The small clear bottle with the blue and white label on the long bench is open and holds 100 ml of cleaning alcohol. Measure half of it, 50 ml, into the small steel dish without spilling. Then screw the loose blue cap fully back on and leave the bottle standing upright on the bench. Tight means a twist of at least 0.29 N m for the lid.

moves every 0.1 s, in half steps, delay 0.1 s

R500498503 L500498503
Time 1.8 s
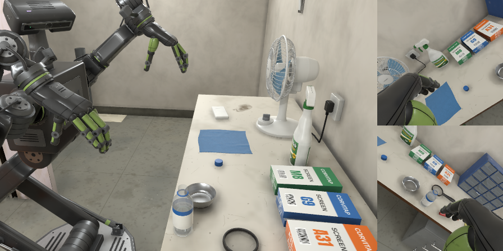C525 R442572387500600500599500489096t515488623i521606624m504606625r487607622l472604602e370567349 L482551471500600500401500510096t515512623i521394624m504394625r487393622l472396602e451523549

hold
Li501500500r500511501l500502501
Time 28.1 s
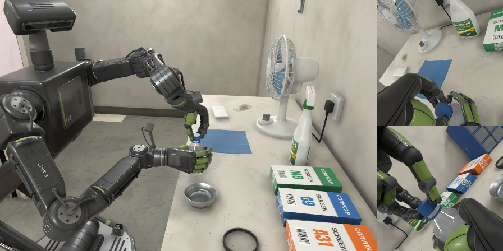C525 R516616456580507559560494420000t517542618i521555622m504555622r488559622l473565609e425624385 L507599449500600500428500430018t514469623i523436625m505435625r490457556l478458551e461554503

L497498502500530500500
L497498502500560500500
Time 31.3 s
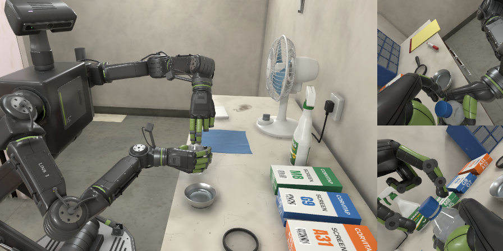C525 R516616456580507559560494420000t517542618i521555622m504555622r488559622l473565609e426624384 L507600450501600501478499598047t515484624i524422625m506422625r490461563l479461558e471562539

L496496498497412500500m500501500l500500502
L497496500498414501500r500500502l500500501
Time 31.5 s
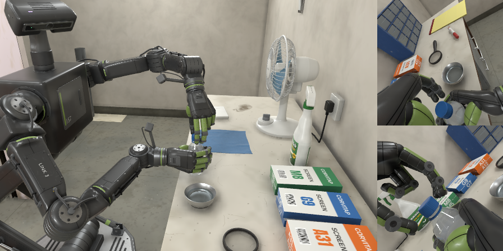C525 R516616456580507559560494420000t517542618i521555622m504555622r488559622l473565609e426624384 L507600450501600501455499589047t515484624i524422625m506422625r490461564l479461559e469556542

L499496498498414501500r500499502l500500501
L499498498498410501500
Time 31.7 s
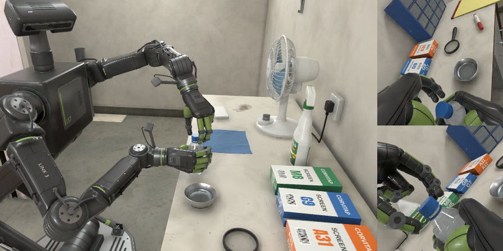C525 R516616456580507559560494420000t517542618i521555622m504555622r488559622l473565609e426624384 L507599450500600501424499565047t515484624i524422625m506422625r490460566l479461559e468550541

L499498498499406498500e484450442
L499498498499404498500
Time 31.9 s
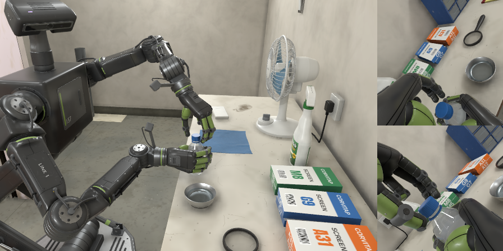C525 R516616456580507559560494420000t517542618i521555622m504555622r488559622l473565609e426624384 L507600450500600500409500542047t515484624i524422625m506422625r490460566l479461560e466545535

L497498500500404500500
L498498501500404500500
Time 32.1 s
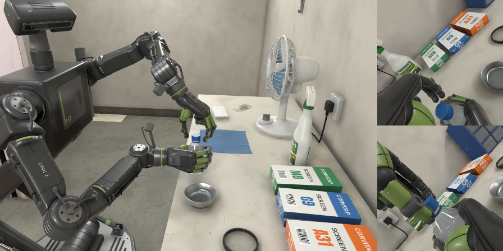C525 R516616456580507559560494420000t517542618i521555622m504555622r488559622l473565609e426624384 L507600450500600500400500508047t515484624i524422625m506422625r490460566l479461560e464542527

L498496501500404500500e497536412
L498498501500404500500e503568410
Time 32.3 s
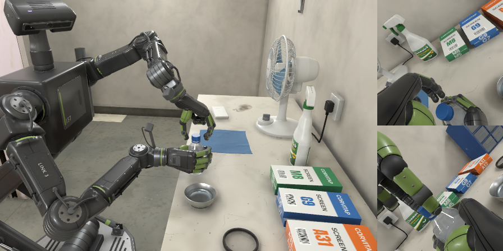C525 R516616456580507559560494420000t517542618i521555622m504555622r488559622l473565609e426624385 L507599450501600500407501463047t515484624i524422625m506422625r490460566l479461560e463545518

L497502502500404503500
L494500502501432502500
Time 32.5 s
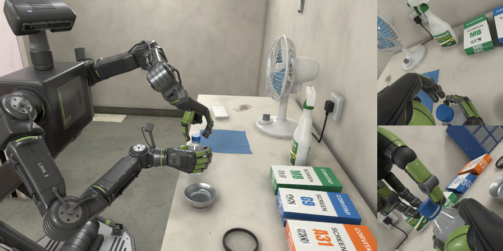C525 R516616456580507559560494420000t517542618i521555622m504555622r488559622l473565609e426624385 L508599450501600500420500440047t515484624i524422625m506422625r490460566l479461560e463551508

L492500503501472502500
R497496502500500500500
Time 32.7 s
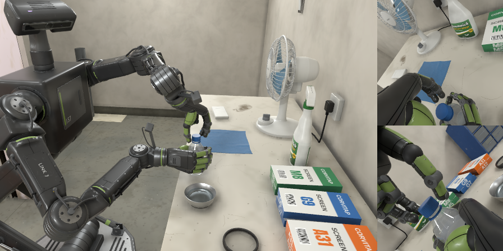C525 R516616456580507559560494420000t517542618i521555622m504555622r488559622l473565609e426624385 L507599450501600500428501430047t515484624i524422625m506422625r490460566l479461560e461552504

L498498504
R500498503
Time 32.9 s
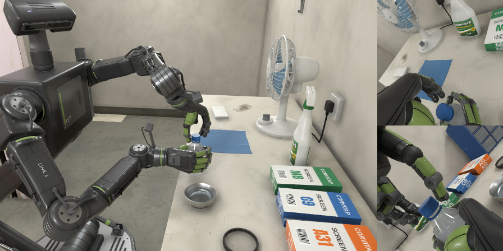C525 R516616456580507559560494420000t517542618i521555622m504555622r488559622l473565609e426624385 L507599450500600500428500430047t515484624i524422625m506422625r490460566l479461560e461552504

Lt500498500i500502500m500502500
L496500501t500496500i500505500m500505500
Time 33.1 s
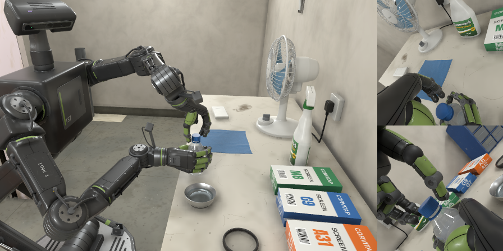C525 R516616456580507559560494420000t517542618i521555622m504555622r488559622l473565609e426624385 L507599450500600500428500430046t515484624i524423625m506423625r490460566l479461560e461552504

Rt501520492m500499500r500499500 L497502502t500493500i500507500m500507500
L497502502t500489500i500512500m500512500
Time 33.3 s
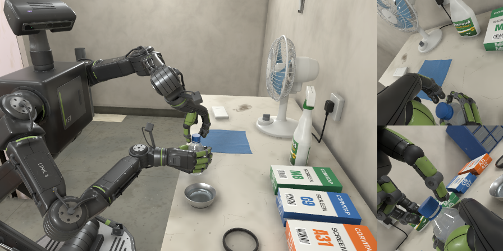C525 R516616456580507559560494420000t517542619i521555622m504554622r488558622l473565609e426624385 L507600450500600500428500430036t515479624i524428625m506428625r490460566l479461560e461552504

Lt500496500i500506500m500506500
Lt500498501i500505500m500505500
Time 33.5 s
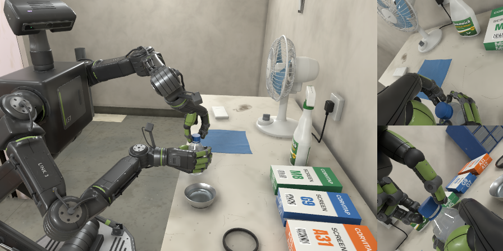C525 R516616456580507559560494420000t517542619i521555622m504554622r488558622l473565609e426624385 L507600450500600500428500430026t515475624i524434625m506434625r490460566l479461560e461553504

L498496501500502500500t500498500i500505500m500505500
L500496503500522500500t500497500
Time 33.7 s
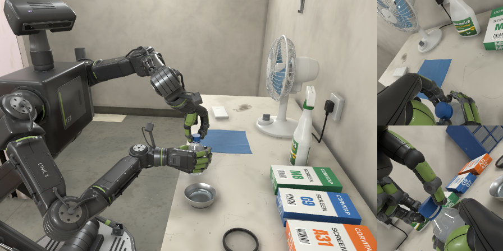C525 R516616456580507559560494420000t517542619i521555622m504554622r488558622l473565609e426624385 L507600450500600501428500431026t515475624i524434626m506435625r490460566l479461560e461553504

L500496503500550500500t500495500i500500499m500501500
L498498504500566500500t500498499i500503499m500501499
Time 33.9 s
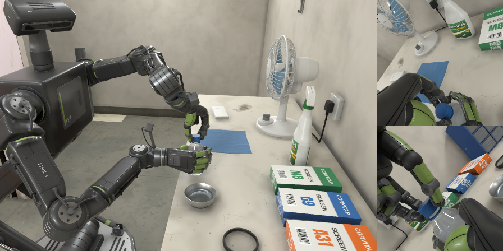C525 R516616456580507559560494420000t517542619i521555622m504554622r488558622l473565609e426624385 L507600450500600501417500445023t516474624i524436626m506437626r490460566l479461560e463552509

L498498504499570498500t501484495i499510497m500508496r500500498l500500498
L497498502497570500500t502472490i498517495m499515494r500500497
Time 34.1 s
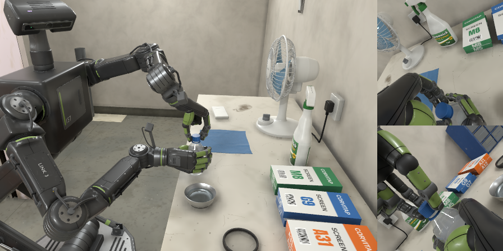C525 R516616456580507559560494420000t517542619i521555622m504554622r488558622l473565609e426624385 L507600450501600501405501469021t516473624i524436625m506437625r490460566l479461559e466551517

L497498500498570501500t503465486i497519493m499517492r500500497l501500497
L497498500500570500500r500500497e511506562
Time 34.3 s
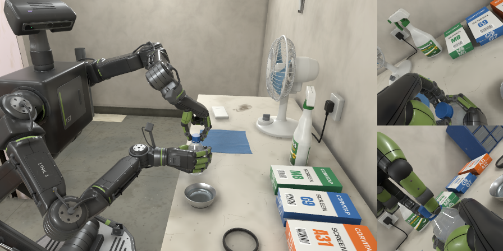C525 R516616456580507559560494420000t517542619i521555622m504554622r488558622l473565609e426624384 L507600450500600500400500495018t516471624i525437625m506439625r490460564l479461557e467552525

L498498501500570500500i496519493r500500497l501499497
L497498502500572500500r500500497
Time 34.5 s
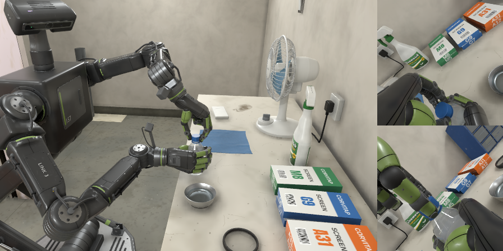C525 R516616456580507559560494420000t517542619i521555622m504554622r488558622l473565609e425624384 L507600450501600501404500528018t516471624i524437625m506439625r490460561l479460555e468553531

L497500502498572501500r500500497l500500498
L498500501498570501500i496520493r500499497l500500498e505524544
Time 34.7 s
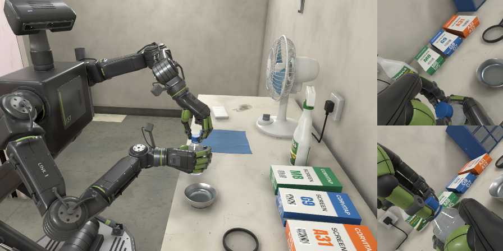C525 R516616456580507559560494420000t517542619i521555622m504554622r488558622l473565609e425624384 L507600450501600500412500547018t516471624i524437625m506439625r490460560l479460554e469556537

L498498501500570500500
Rt502522491i499490497 L496498501500572500500i497520492r500499498l500499498
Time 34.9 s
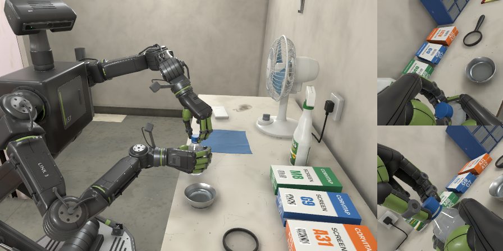C525 R516616456580507559560494420000t517542619i521555622m504554622r488558622l473565609e425624384 L507600450501600500427500568018t516471624i523437626m505439624r490459558l479460553e470558541

L497498502500572500500
L498500501500562500500t501467485m500514493r500499498
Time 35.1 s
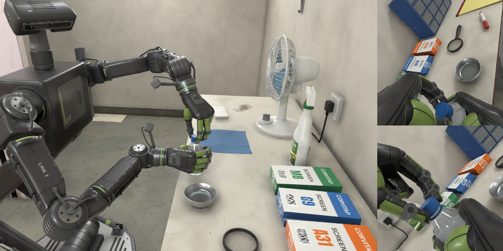C525 R516616456581507559559494420000t517542619i520555622m504554622r488558622l473565609e425624385 L507600450501600500453500588017t520471624i524437626m505441624r490459557l479459552e470562542

L496500501500548500500
L494498502500540500500t496466485i496521492m500512495l500499499
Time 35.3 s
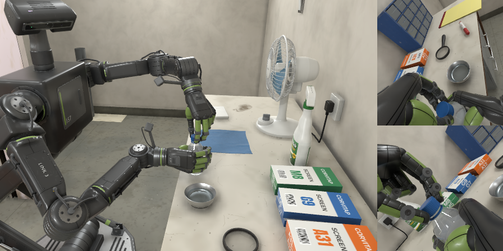C525 R516616456581507559559494420000t517542619i520555622m504554622r488558622l473565609e425624385 L507600450501600500464501593017t522471624i524436626m505441624r490458557l479459552e471565542

L494498502501538502500t494467486r499499499
L496498501503532500500
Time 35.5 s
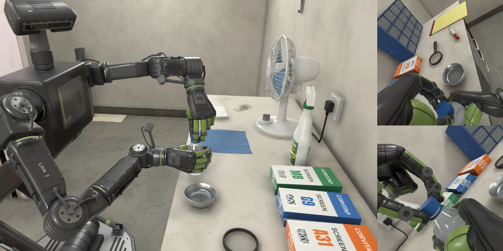C525 R516616456581507559559494419000t517541619i520555622m504554622r488558622l473565609e425624385 L507600450500600499477501597017t523470624i523436626m505441624r490458556l478458551e471567540

L496498501502522499500t492467485
L494498502500516500500
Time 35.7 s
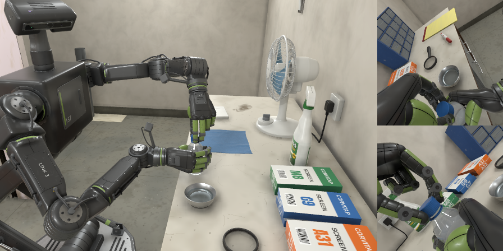C525 R516616456581507558559494419000t517541619i520555622m504554622r488558622l473565609e426624385 L507600450501600500485501599016t524470624i522436626m505442624r490457556l478458551e471568539

L494498502501514502500t489467485m500510495
L494498502503514500500
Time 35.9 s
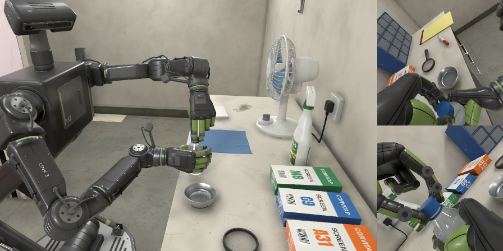C525 R516615456581507558559493419000t517541619i520555622m504554622r488558622l473565609e426624385 L507600450500600499489501599016t523470624i522436626m505442624r490457556l478458551e471568538

L494498502503516500500
R498498501500500500500 L498498501500498500500t487468485
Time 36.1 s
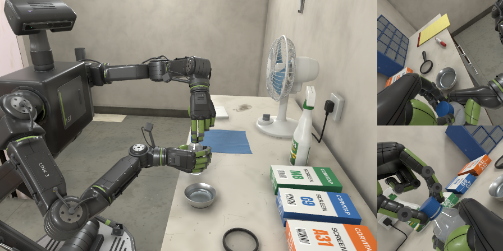C525 R516615456581507558559493419000t517541619i520555622m504554622r488558622l473565609e426624385 L507600450500600499494501600016t523470624i522436626m505442624r490457556l478458551e471569537

hold
Lt486467485
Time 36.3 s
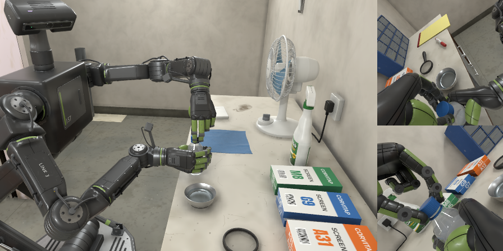C525 R516616456582506557558494419000t517541619i520555622m504554622r488558622l472565609e426625386 L507600450500600499490501599017t522470624i522436626m505442624r490457556l478458551e471569538

hold
hold
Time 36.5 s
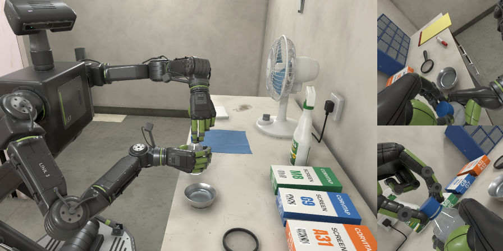C525 R516616456582506557558494419000t517541619i520555622m504554622r488558622l472565609e426624385 L507600450500600499490501599017t522470624i522436626m505441624r490457556l478458551e471569538

R498500501 Lt492474490i499517494m501508496
R498502501t501517493i500492497l500499500 L497494502t495491498i500506499m501503499
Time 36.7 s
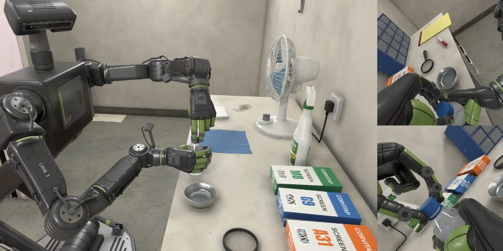C525 R516616456582506557558494419000t517541619i520555622m504554622r488558622l472565609e426624385 L507600450500600499490501599017t522471624i522435626m505441624r490457556l478458551e471569538

Rt500506498i500497499 L497482502500500500500t500501500i500499500m500499500
R498502501t500499500i500501500m500501500r500501500l500501500 L495466504500496500500t499503500i500497500m499497500
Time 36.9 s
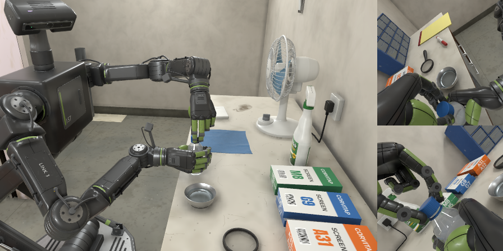C525 R516616456581506558558493419000t518541620i521555622m504554622r488558622l473565609e426624385 L507600450500600500489500599019t523472624i522434626m505440625r490457556l478458551e471568538

Rt500497500i500503500m500504500r500504500l500503500 L493444518500492500500t499504499i499495499m499495499
Rt500501499i500501500m500502500r500502500l500501500 L490432537500488500500t496515499i500485499m500483499r500500503l501502502
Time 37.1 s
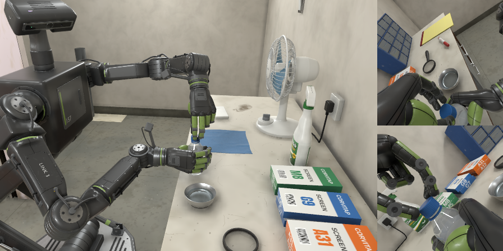C525 R516616456581507558558494419004t518537620i520558622m504555622r488559622l473566609e426624385 L507594451500600499486501599023t522474624i522432626m504438624r490457556l478458551e471565539

R497500500t499500499i500502500m500503500r500503500l500503500 L488438561500486500500t495513501i501488500m501483501r500501504l501503503
R494498499t498490502i500511502m500513502r500509500l500509500 L487448580500488500500t495509501m502487501r500502507l500501504e487474570
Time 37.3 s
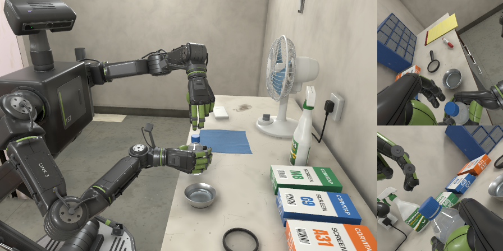C525 R516616456581507558559494419005t518537620i521559622m504557622r488560622l473567609e425624385 L505587457501600499481501598045t519484624i522422626m505425625r490458558l479460553e470562545

R484492492t498471504i500526503m500526503r500524500l499521500 L486454585500490500500t496502501r500501504l500501503
R474484482t498452502i500546500m500532504r500533500l500525498 L486458581500492500500t498500500i501500500r500500504
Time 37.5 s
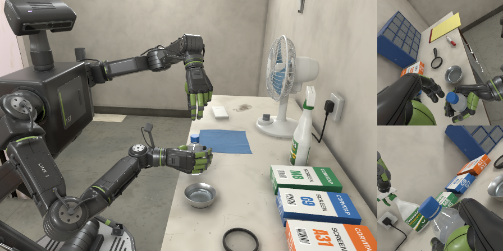C525 R514615455581507558559494419042t516519623i521577626m504575624r488576622l472582610e425624384 L504581469501600499476501597050t516486625i523421626m506421625r490459562l478461555e468560553

R462474473t499468502i500529500m500523502l500519497 L487468560500494500500r500500502l500500502
R453468468i500513499m500518500r500516499l501509497 L490480537501496502500r500500502l500500502
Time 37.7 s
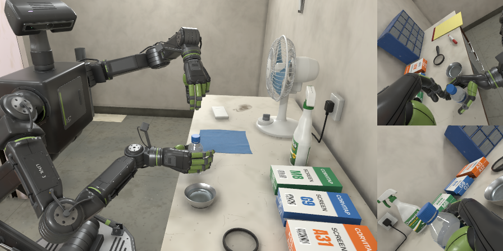C525 R511613453581507558558494419083t515496624i521600625m504589626r488592622l472594608e422623381 L503578474501600499475502597050t516486625i524421626m506421625r490459564l478461556e466559559

R444468462t500499500l500505498 L495490516t499500500r500500502
R436470455 Ll501500502
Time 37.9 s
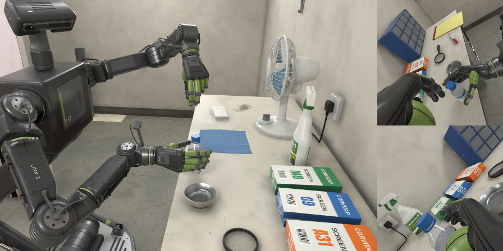C525 R503609447581507558559494419089t515495624i521599625m504598625r488598621l473596606e418622376 L503577476501600499474501597050t515486625i524421626m506421625r490459565l478461558e466559561

R428470451 L498498501r500501501
R427470450r500501500e443460440 Ll501500502
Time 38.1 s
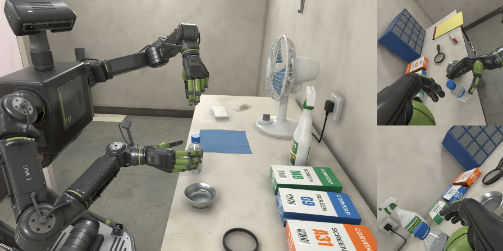C525 R497607443581507558558494419089t515495624i521599625m504598625r488598621l472598606e412619369 L503577476500600499474501597050t515486625i524421626m506421625r490459566l479461559e466559561

R443474460 Ll500500501
R463484478
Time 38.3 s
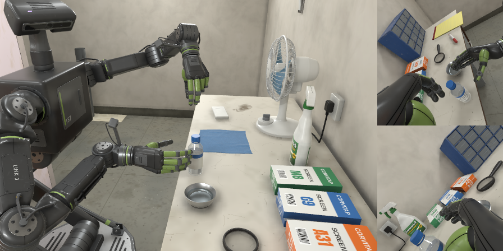C525 R490604438581507558559493419089t515495624i521599625m504598625r488599621l472599605e407614364 L502577476500600499474501597050t515486625i524421626m506421625r490460566l479461559e466558561

R483492490
hold
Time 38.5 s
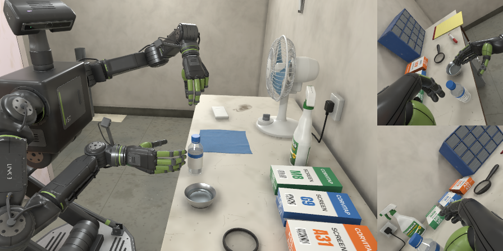C525 R488603437581507558559494419089t515495624i521599625m504598625r488599621l472599605e405613362 L502577476500600499474501597050t515486625i524421626m506421625r490460566l479461559e466558561

hold
hold
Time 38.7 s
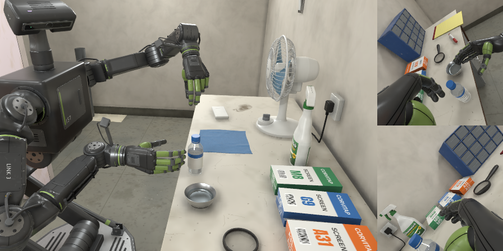C525 R489603437581507558559494419089t515495624i521599625m504598625r488599621l472599605e405613362 L503577476500600499474501597050t515486625i524421626m506421625r490460566l479461559e466559561

hold
hold
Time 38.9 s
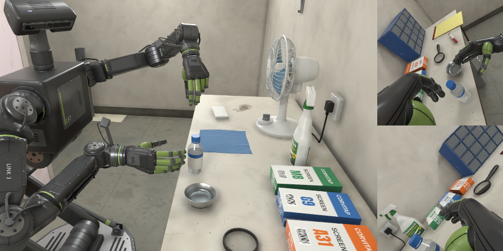C525 R489603437581507558559494419089t515495624i521599625m504598625r488599621l472599605e405613362 L503577476500600499474501597050t515486625i524421626m506421625r490460566l479461559e466558561

hold
R497500500
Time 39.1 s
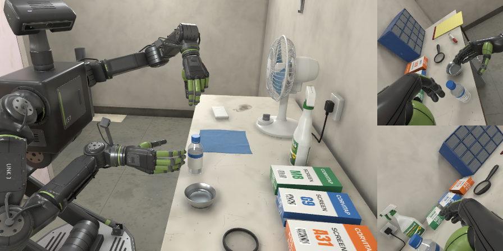C525 R489603437581507558559494419089t515495624i521599625m504598625r488599621l472599605e405613362 L503577476500600499474501597050t515486625i524421626m506421625r490460566l479461559e466558561

hold
R498498501
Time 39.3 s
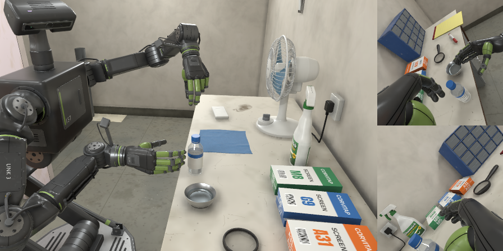C525 R488604437581507558559494419089t515495624i521599625m504598625r488599621l472599605e405613362 L503577476500600499474501597050t515486625i524421626m506421625r490460566l479461559e466558561

hold
hold
